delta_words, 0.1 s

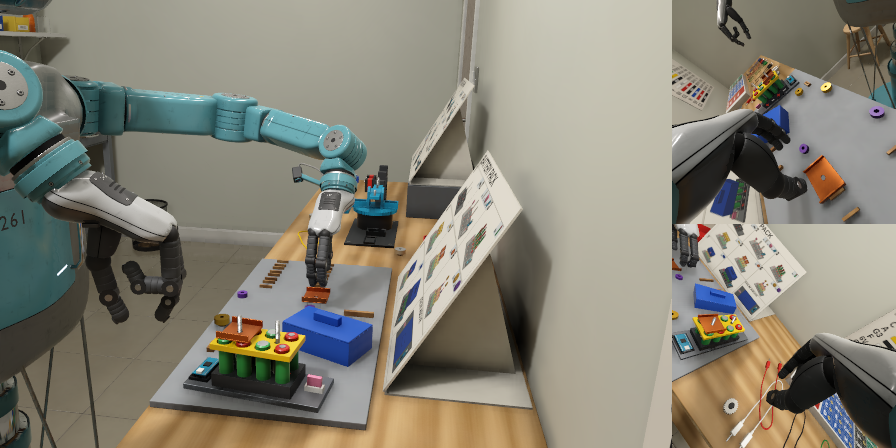R -181 244 528, 0 100 0, 100 0 9, 12, tips 15 28 125, 15 66 125, 6 44 74. L -15 370 967, 0 100 0, 17 0 99, 56, tips 15 -11 124, 24 -82 126, 6 -82 125. Camera 442, 1 28 96, 100 -2 0

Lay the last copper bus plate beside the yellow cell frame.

R right 0 tipaway 0 close 1t500500500i500500500m500500500 L right 5 down 2 away 12 tipaway 0 close 1t500500500i500500500m499500500
